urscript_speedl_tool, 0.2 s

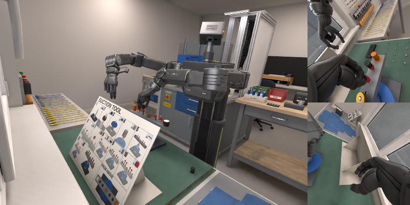R -197 211 826, 0 100 0, 13 0 -99, 26, tips 13 20 105, 20 59 106, 5 59 105, -8 34 55, -18 32 50. L -37 266 864, -1 100 2, 99 1 16, 10, tips 13 -27 105, 20 -49 106, 5 -49 105, -9 -36 46, -18 -35 42. Base. Camera 1273, 2 27 96, 100 -8 0

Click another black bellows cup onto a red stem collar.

speedl(in_tool([0.000, 0.000, 0.000, 0.00, 0.00, 0.00]), a=5) # right
rq_move(173) # right
set_thumb([0.000, 0.000, 0.000]) # right
set_index([0.000, 0.000, 0.000]) # right
set_middle([0.000, 0.000, 0.000]) # right
set_ring([0.000, 0.000, 0.000]) # right
set_little([0.000, 0.000, 0.000]) # right
speedl(in_tool([0.000, 0.000, 0.005, 0.00, 0.00, 0.00]), a=5) # left
rq_move(255) # left
set_thumb([0.000, 0.000, 0.000]) # left
set_index([0.000, 0.000, 0.000]) # left
set_middle([0.000, 0.000, 0.000]) # left
set_ring([0.000, 0.000, 0.000]) # left
set_little([0.000, 0.000, 0.000]) # left
set_base([0.000, 0.000, 0.00])
